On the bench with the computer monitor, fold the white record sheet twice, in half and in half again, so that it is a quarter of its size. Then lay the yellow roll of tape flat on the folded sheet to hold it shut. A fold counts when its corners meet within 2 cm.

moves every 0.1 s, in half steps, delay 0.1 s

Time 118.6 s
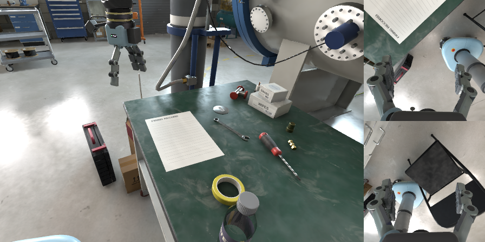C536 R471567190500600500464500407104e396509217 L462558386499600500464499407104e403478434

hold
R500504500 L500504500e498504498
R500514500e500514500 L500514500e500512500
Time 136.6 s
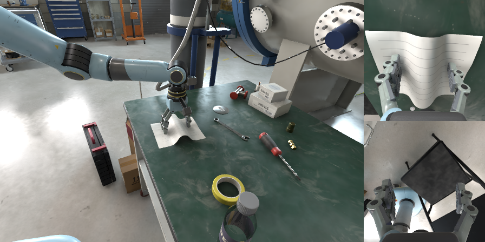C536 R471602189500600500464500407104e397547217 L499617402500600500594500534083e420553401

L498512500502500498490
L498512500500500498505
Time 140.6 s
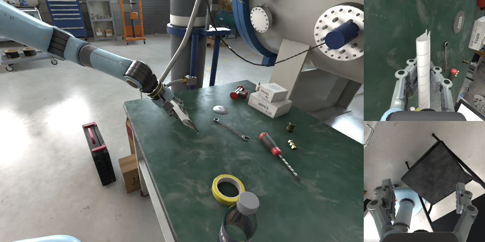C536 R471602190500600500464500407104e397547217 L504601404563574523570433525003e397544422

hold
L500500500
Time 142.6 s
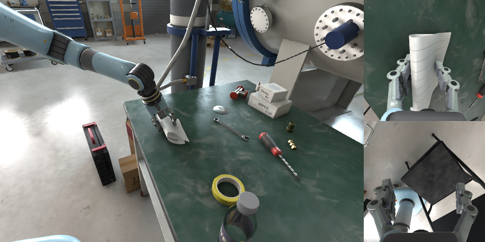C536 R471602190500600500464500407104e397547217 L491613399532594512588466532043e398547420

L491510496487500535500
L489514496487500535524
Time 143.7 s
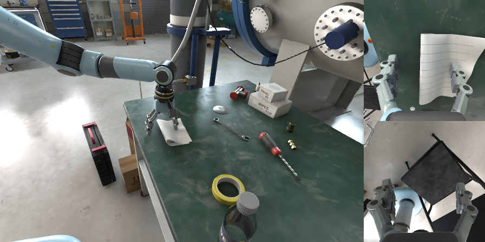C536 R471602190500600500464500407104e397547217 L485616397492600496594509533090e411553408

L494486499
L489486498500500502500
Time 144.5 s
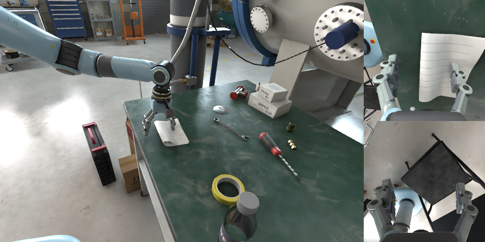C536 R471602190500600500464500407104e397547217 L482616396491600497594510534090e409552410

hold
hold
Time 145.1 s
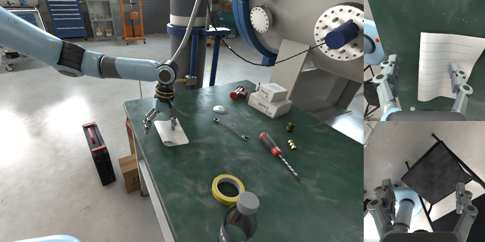C536 R471602189500600500464500407104e397547217 L483615397482598493592519534088e414553406

L509490504489500533500
L511492504491500526473
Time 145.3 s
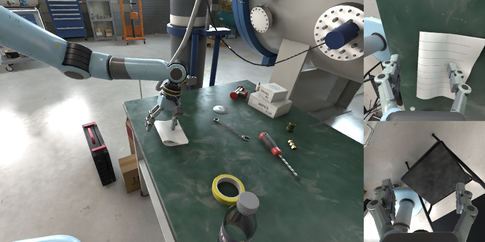C536 R471602190500600500464500407104e397547217 L484613397471595489589531533080e422552400

L515498503496500517500
L517504504499502506478
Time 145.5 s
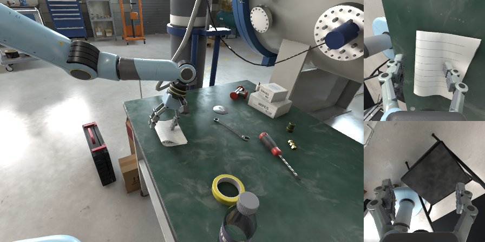C536 R471602190500600500464500407104e397547217 L485612398461591485586541531069e430549394

L513506503505502493500
L507508505508500482500
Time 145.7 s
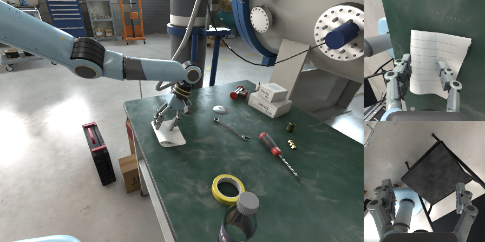C536 R471602190500600500464500407104e397547217 L487613398459590485584544531047e435546390

L501510504511500473500
L497512503512500469500
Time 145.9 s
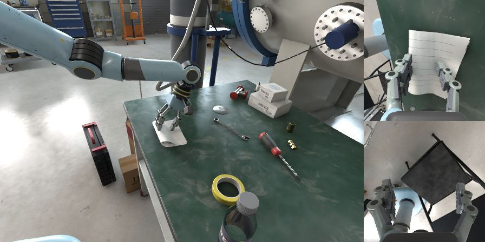C536 R471602189500600500464500407104e397547217 L488613398464592487587538532047e431548393

L494514499511500467500
L496514499511500465500
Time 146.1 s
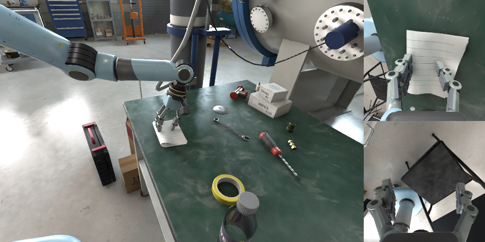C536 R471602190500600500464500407104e397547217 L488614399475596492591526533047e424552398

L496516499511500467500
L496518499510500469497
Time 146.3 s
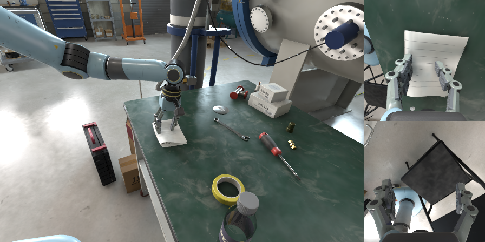C536 R471602189500600500464500407104e397547217 L488615398488599496593513534046e416553404

L496514499504500481508
L496514501500498492490
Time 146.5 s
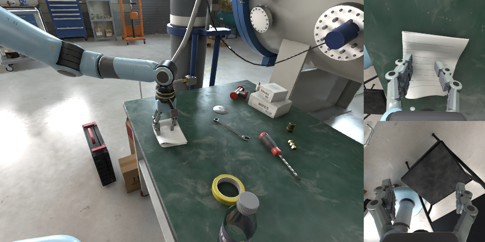C536 R471602189500600500464500407104e397547217 L487616398499600500594501534046e410553409

L500514502502498498504
hold
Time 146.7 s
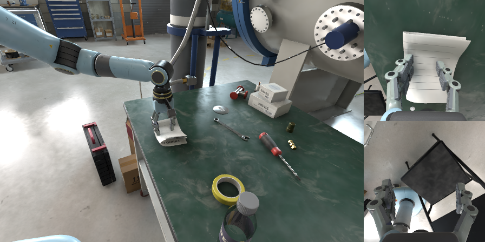C536 R471602189500600500464500407104e397547217 L487616398501600500594499534045e409552411

L500514500500500498497
hold
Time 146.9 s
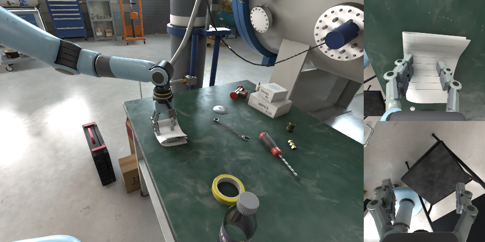C536 R471602189500600500464500407104e397547217 L487616398501600501594499534049e409552410

hold
hold
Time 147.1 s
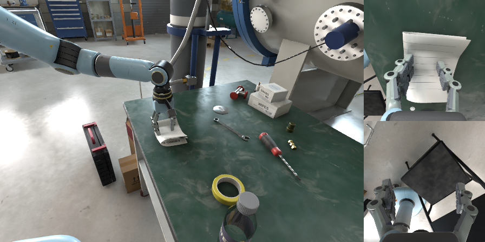C536 R471602189500600500464500407104e397547217 L487616398502600500594498534046e409552411

hold
L500480502
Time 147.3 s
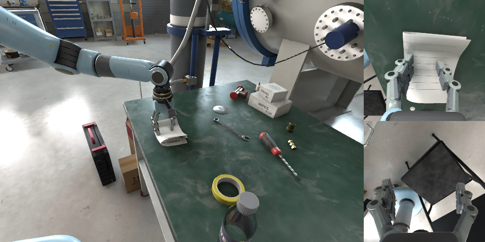C536 R471602189500600500464500407104e397547217 L487616398501600500594499534046e409552410

L500448500
L502424500
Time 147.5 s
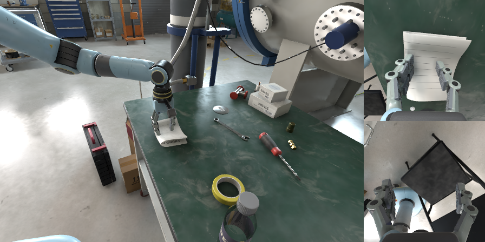C536 R471602190500600500464500407104e397547217 L487615398501600500594499534045e409551411

L505420495500496498510
L530436479492490493500
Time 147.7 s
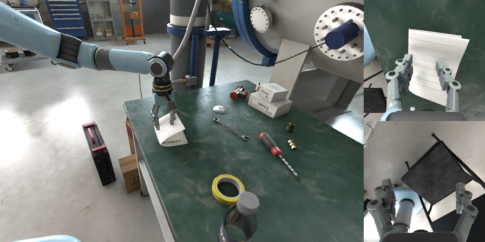C536 R471602190500600500464500407104e397547217 L487607398502600500594498534046e409547415

L556462464487482488517
L573490448483476485500
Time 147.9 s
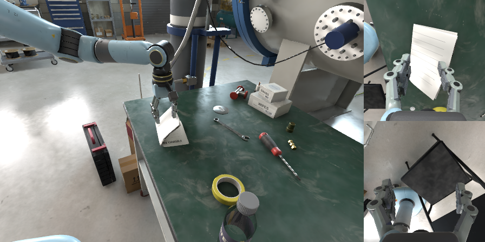C536 R471602190500600500464500407104e397547217 L490600396504600499593497537055e411544416

L580508436480474484512
L580514426481476486500
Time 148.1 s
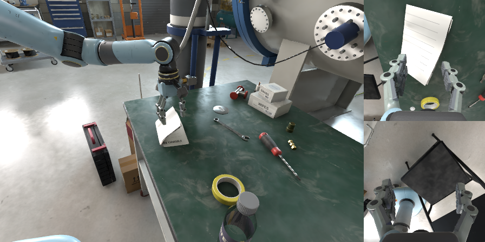C536 R471602190500600500464500407104e397547217 L497598391509599493589495545065e415547411

L577512418483480487512
L571506413483482487500
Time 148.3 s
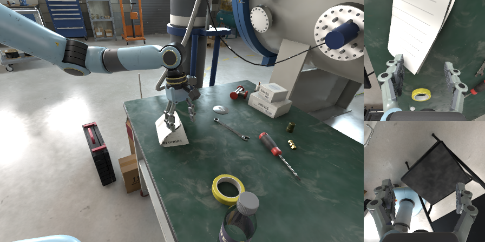C536 R471602190500600500464500407104e397547217 L506600383515598487584494554074e419552403

L567502410483484489510
L560496407486488491500
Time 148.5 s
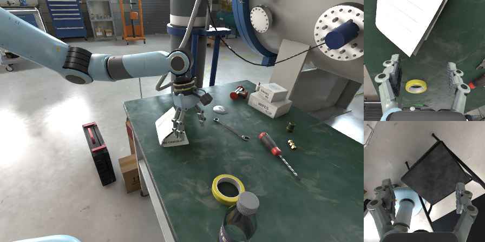C536 R471602190500600500464500407104e397547217 L514601374520596482580495560083e424554394

L557492404486490493509
L553488403489492494500
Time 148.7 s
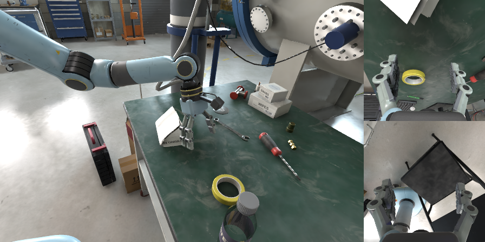C536 R471602190500600500464500407104e397547217 L520601364524595477577496564090e429555386

L549484402489492494509
L544480401489494494500
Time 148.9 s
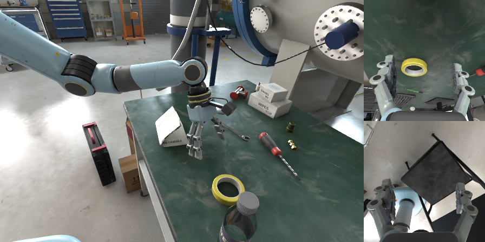C536 R471602190500600500464500407104e397547217 L526599354526593474575498566097e433555378

L538478408491496494500
L522486442
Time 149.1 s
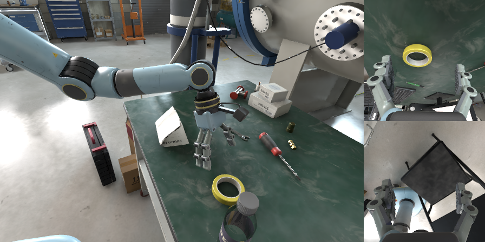C536 R471602190500600500464500407104e397547217 L531598344528591471573499568104e437553370

L508494478498498498500
L500498500
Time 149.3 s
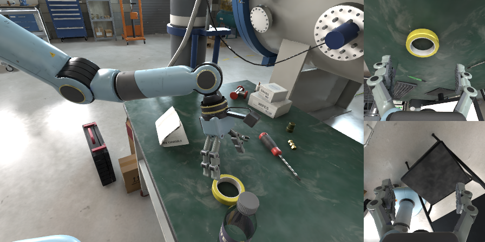C536 R471602189500600500464500407104e397547217 L534596336530590469573500569104e439552364

hold
hold
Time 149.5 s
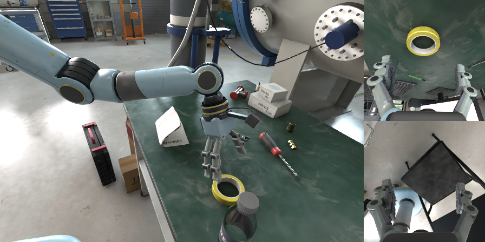C536 R471602190500600500464500407104e397547217 L534596336530590469572500569104e439552364

hold
L503524493
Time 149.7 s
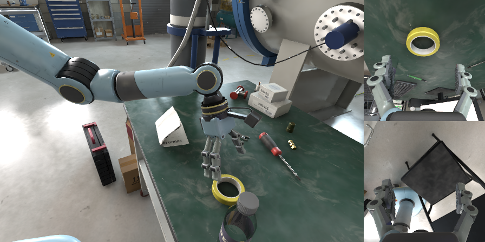C536 R471602190500600500464500407104e397547217 L534596336530590469572500569104e439552365

L507548486
L506556482
